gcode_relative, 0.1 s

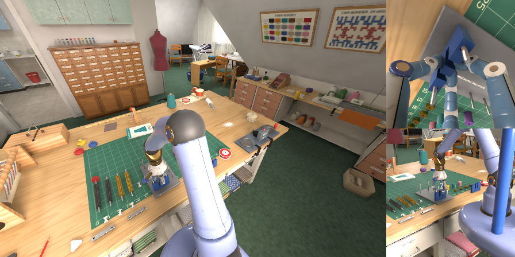R 490 22 70, 0 0 -100, 100 7 0, 13, tips 0 -18 146, 11 7 144, -9 7 144. Camera 15 106 749, 68 -42 -60, -52 -85 0

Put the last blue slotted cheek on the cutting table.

G91 G1 X-0.8 Y0.5 Z1.0 A0.0 B0.0 C0.0 S0.0
